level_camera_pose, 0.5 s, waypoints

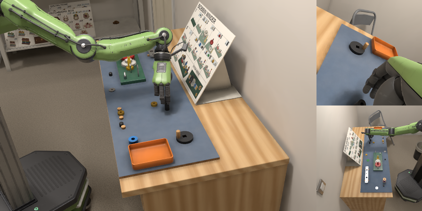R -16 719 1132, 0 100 0, -14 0 -99, 25, tips 15 27 125, 24 67 125, 6 67 125, -10 41 66. Base. Camera 780, -4 55 83, 100 6 0
R496680533500600500486500401025t500500500i500500500m500500500r500500500 B500500500

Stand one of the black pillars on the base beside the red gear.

R496682533500600500489500401032t500496500i500504500m500504500
